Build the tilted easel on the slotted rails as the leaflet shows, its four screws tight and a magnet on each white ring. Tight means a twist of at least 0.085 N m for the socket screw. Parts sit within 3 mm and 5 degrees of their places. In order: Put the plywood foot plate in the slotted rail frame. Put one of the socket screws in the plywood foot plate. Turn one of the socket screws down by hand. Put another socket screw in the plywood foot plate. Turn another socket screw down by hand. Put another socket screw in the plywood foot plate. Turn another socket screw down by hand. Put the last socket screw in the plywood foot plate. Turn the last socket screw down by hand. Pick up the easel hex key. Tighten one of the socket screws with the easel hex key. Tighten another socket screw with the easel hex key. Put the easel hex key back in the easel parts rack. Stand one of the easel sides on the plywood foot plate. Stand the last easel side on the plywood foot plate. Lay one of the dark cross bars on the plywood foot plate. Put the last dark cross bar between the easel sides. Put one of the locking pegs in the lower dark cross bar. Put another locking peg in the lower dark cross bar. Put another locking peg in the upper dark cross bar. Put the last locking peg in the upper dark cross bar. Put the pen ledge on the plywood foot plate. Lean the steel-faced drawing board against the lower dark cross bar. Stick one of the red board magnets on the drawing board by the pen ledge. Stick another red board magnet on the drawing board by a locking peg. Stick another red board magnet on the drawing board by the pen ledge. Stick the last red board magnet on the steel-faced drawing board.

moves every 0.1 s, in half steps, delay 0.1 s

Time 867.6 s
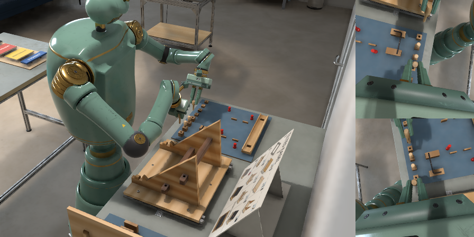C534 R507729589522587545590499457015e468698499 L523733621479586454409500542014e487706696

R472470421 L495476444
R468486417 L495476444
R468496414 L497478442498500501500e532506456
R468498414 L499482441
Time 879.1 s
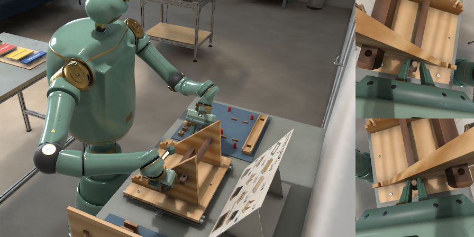C534 R495736491522587545590499457015e411679458 L522736550478586454409500542026e504712636

R498500501
hold
hold
R498498501500500500515
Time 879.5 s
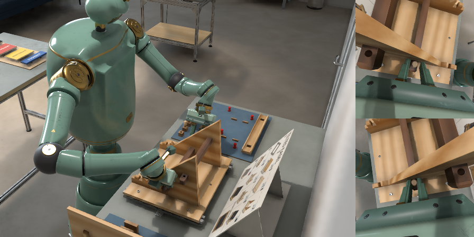C534 R495736491522587545590499457015e411679458 L522736550478586454409500542026e504712636

R498498501500500500512
hold
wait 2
R498490497 L500494503
R497482492 L501490504
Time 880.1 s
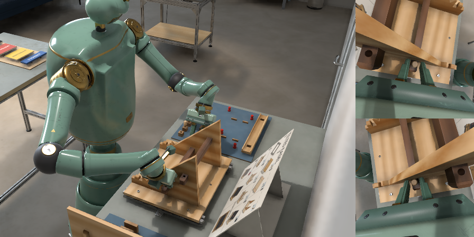C534 R495736491522587545590499457027e411679458 L522736550478586454409500542026e504712636

R494476489 L502486509
R488474491 L503484510
R466472508 L502482509
R440474527 L501482512
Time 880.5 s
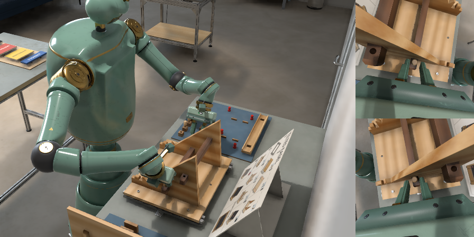C534 R493732489522587545590499457027e409676457 L523733552479586454409500542026e505711637

R422474543 L498484524
R421476554 L493486538
R447486569 L490490550
R477498587501498502500 L487494557
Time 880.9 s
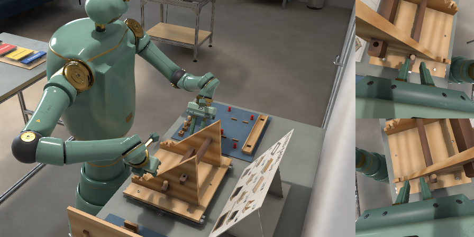C534 R481727495522587544590499457027e397666456 L523730555479586454409500542026e506710642

R496502595 L488498558e491508554
R504500596 L490500560
R516500595 L491502562
R526502593 L495506561
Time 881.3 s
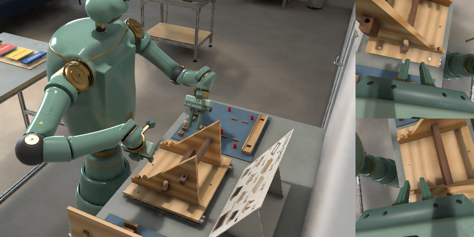C534 R477726516521587545591500458027e402671456 L520729569479586454409500542026e505711654

R534504592 L500510560
R539504593 L500512560e481504552
R539504593 L500510560
R538504591 L498510561
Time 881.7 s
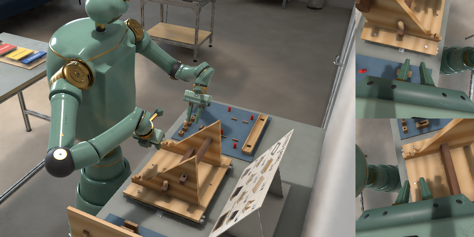C534 R484727535521587545591500458027e420686461 L520731581479586454409500542026e502712666

R536502593 L497510560
R535502591 L498510558
R534504592 L498508558e473498547
R535504594 L498508558
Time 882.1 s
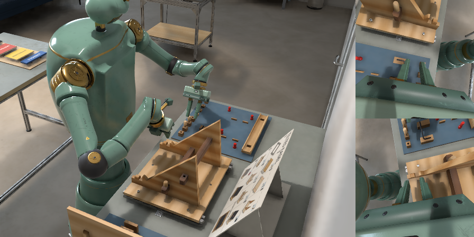C534 R492728555521587545591500458027e441695472 L520733594479586454409500542026e497711678

R535504594 L498510558
R535504591 L498512558
R531508582 L500514547
R529516573 L501514534
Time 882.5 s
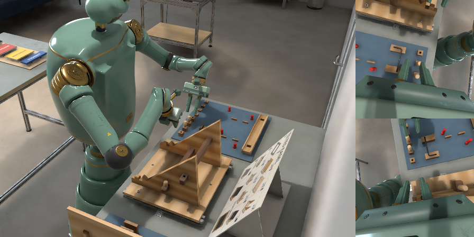C534 R499729572521587545591500458027e458699487 L520735605479586454409500542026e491710688

R528524561 L501514524
R525528554 L499516523
R521532552 L499516523e480506510
R523532551 L499514523
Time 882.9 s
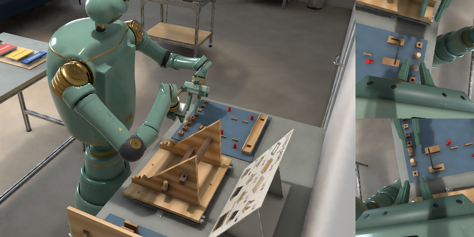C534 R506733587521587545591500458027e465702500 L520738612478586454409500542026e488709692

R523532551 L498514521
R523532551 L500514520
R517526540 L499512516
R509516526 L500508510
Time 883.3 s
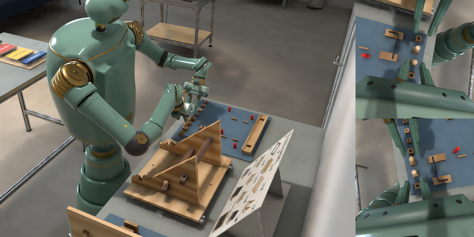C534 R511740599521587545591500458027e468705512 L520742617478586454409500542026e484710694

R504508509 L499504506
R501502502
R500500500
hold
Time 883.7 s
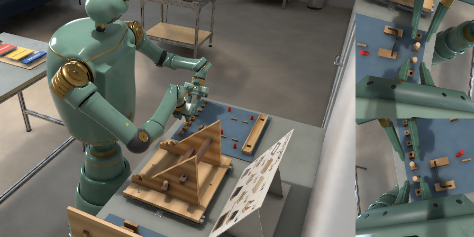C534 R513743604521587545591500458027e469706515 L520743619478586454409500542026e483710695

hold
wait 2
R501510502500500500503 L496510495500500500503
R504520505500502500496 L496520491502500499496
R504526505 L496524491
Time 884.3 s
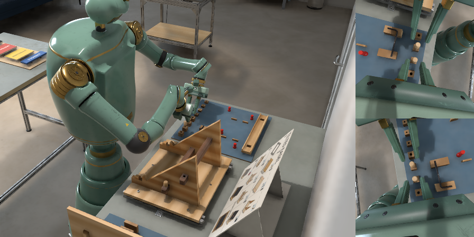C534 R513744604521587545591500458030e468707515 L520745618478586454409500542029e483710695

R502524506 L497522492
R502518506 L496518495
R502512503500500500500 L496514495
R502510503 L498512497
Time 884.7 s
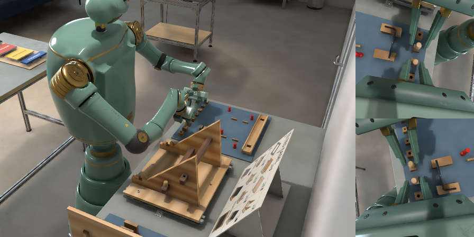C534 R514749605522587545590500457023e467709517 L519749617479587455409500543022e481713693

R502510503 L498510497
R500506503 Le492510493
R498502501 L499502498
L499500498
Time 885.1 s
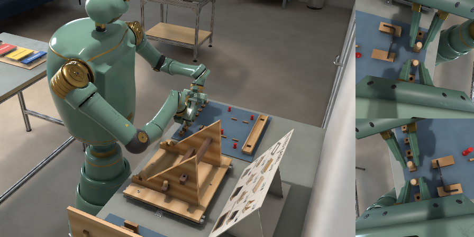C534 R514751606521587545590500457023e467709518 L519751617479586454409500542022e480714691

hold
hold
R500500500500500500478 L498498501500500500478
hold
L500500500
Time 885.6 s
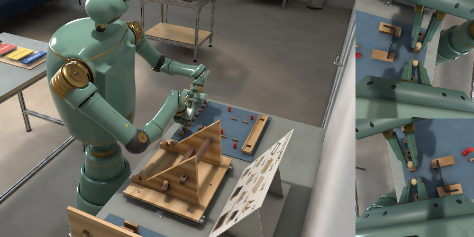C534 R514751606521587545590500457015e467709518 L519751616479587455409500542015e480715691

hold
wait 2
R500490500 L500490500
R500480500e503498500 L499482498
R500476500 L497476500
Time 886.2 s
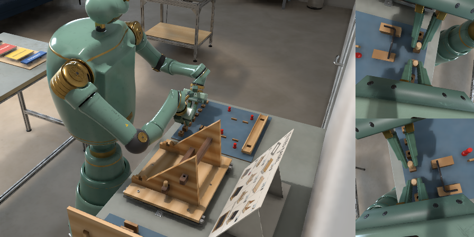C534 R514750606521587545590500457015e467709518 L519750617479587455409500542014e480714691

R500476500 L497476500
R498474501 L499474498
R498470501 L499470498
R497460500 L501460502
